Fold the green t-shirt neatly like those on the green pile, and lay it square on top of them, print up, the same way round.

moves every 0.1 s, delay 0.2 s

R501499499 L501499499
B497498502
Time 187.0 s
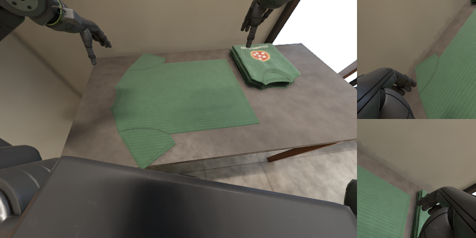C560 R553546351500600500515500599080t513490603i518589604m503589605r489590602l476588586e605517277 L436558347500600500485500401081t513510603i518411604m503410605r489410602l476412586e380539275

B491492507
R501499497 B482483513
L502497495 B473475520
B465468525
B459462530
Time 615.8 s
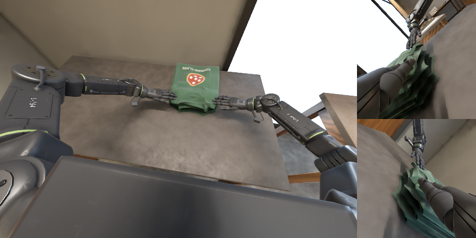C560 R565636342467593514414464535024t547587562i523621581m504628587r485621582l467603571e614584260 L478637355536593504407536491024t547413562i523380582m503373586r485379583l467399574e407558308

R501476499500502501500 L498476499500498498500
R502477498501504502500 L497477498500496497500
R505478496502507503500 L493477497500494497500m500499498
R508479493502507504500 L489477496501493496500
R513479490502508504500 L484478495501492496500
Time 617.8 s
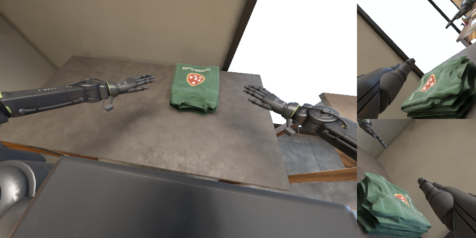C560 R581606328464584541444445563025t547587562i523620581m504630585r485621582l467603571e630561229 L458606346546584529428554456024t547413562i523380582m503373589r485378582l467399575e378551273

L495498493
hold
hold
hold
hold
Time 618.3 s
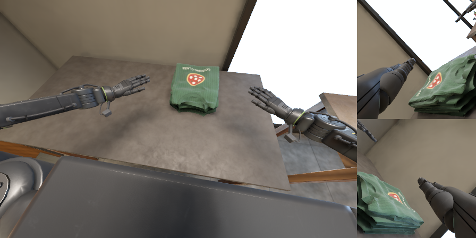C560 R583605325466582547451442566025t547587562i523620581m504630585r485621582l467603571e630555225 L455605343546582534434557451024t547413562i523380582m503373589r485378582l467399574e376552267

R500500498
R500500497
hold
hold
R500499498
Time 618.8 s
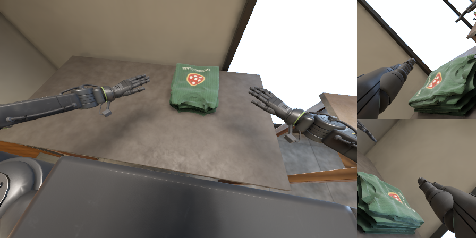C560 R583605324466582546451442566025t547587562i523620581m504630585r485621582l467603571e630555225 L455605343546582534434557451024t547413562i523380582m503373589r485378582l467399574e376552267

hold
hold
Lm500499499
Lt503502502i500502502
Lt516518511i498509509m500507505r501502502
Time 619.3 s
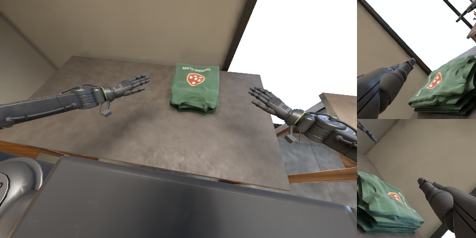C560 R583605324466582546451442566025t547587562i523620581m504630585r485621582l467603571e630554224 L455605343546582534434557451024t547413562i523380582m503373589r485378582l467399574e376552267

Lt517543527i497516515m500515512r502509509l501500500
Lt496565537i496522517m500526515r503517514l505506506
Lt459576531i497521513m500526511r503525515l508511510
Lt454556516i498516508m500521505r503521511l507508507
Lt465533501r502514506l504506504
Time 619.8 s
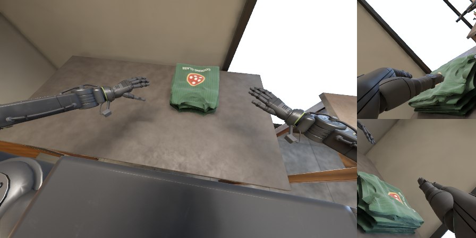C560 R583605324466582546451442566025t547587562i523620581m504630585r485621582l467603571e630554224 L455605343546582534434557451055t558465596i519400599m503395603r487392594l470404579e376552267

Ll502503502
Rm500500499 Lt493506498
Rt504498501i500498502 Ll501501501
Rt517482511i498491509m500495505r500498502
Rt517458527i497483516m500482513r502491509l502497504
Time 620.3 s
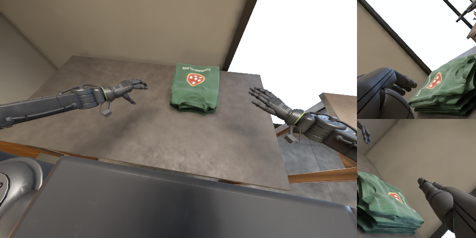C560 R583605324466582546451442566025t547587563i523620581m504629586r485621582l467603571e630554224 L455605343546582534434557451081t514510603i518413605m504410605r490410602l476412585e376552267

Rt496435537i496476518m500470515r503481515l504495506
Rt459425531i497477514m500469511r503475516l507489511 Ll500499500
Rt455444516r502481510l507489509
Rt465468502r501488505l505493506
Rt484486497
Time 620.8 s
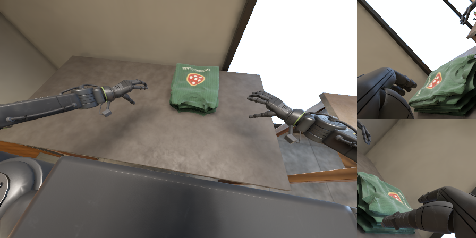C560 R583605324466582546451442566069t539511605i518593603m504594605r488598599l472595580e630554224 L455605343546582534434557451081t513511603i518413605m504410605r490410602l477413586e376552267

Rt492494498l501498502
Rl501497502
hold
hold
hold
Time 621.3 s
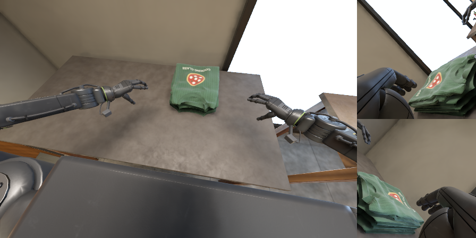C560 R583605324466582546451442566080t513490603i518589604m504590605r489591602l476588585e630554224 L455605343546582534434557451081t513511603i518413605m504410605r490410602l477413586e376552267

hold
hold
hold
hold
hold
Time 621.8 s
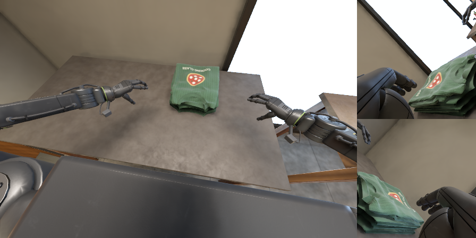C560 R583605324466582546451442566080t513490603i518589604m504590605r489591602l476588586e630554224 L455605343546582534434557451081t513511603i518413605m504410605r490410602l477413586e376552267

hold
hold
hold
hold
hold
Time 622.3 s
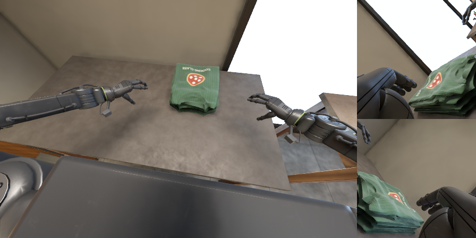C560 R583605324466582546451442566080t513490603i518589604m504590605r489591602l476588586e630554224 L455605343546582534434557451081t513511603i518413605m504410605r490410602l477413586e376552267

done
